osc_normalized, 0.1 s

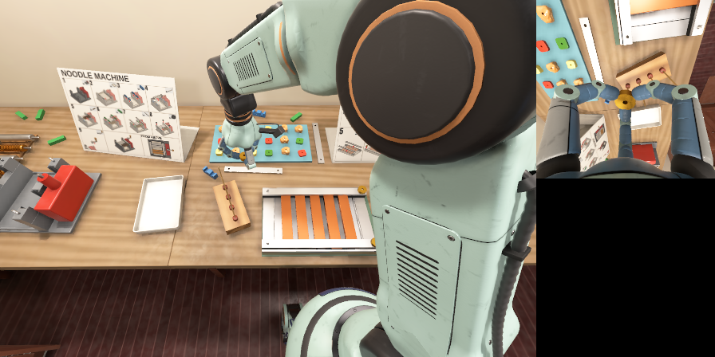R 417 274 204, -1 0 -100, -80 60 1, 21, tips 0 -18 131, 16 9 131, -17 9 132. Base. Head 0 57. Camera 38 210 696, 54 0 -84, 0 -100 0

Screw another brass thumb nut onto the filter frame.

[-0.034, -0.066, -0.107, 0.003, 0.005, 0.193, 0.91, 0.000, 0.000, 0.000, 0.000, 0.000, 0.000, 0.000, 0.000, 0.000, 0.000, 0.000, 0.000, 0.000, 0.000]
